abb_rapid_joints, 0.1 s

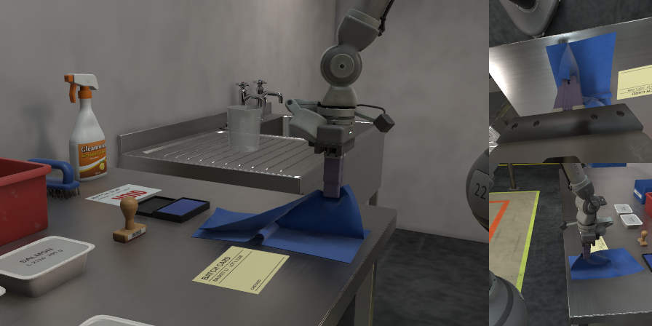R joints 2 42 -9 115 16 24 19, 463 -76 87, 1 0 -100, 69 73 1, 2. Torso joints 270. Camera 904 722 340, -31 -92 -22, -95 32 1
MoveAbsJ [2.4,41.8,-9.5,115.0,16.1,24.0,19.3], vmax, fine, tool0;
g_MoveTo 2.3;
Set_torso [269.9];

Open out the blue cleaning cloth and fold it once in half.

MoveAbsJ [9.2,38.2,-8.9,120.8,15.0,22.1,13.3], vmax, fine, tool0;
g_MoveTo 0.0;
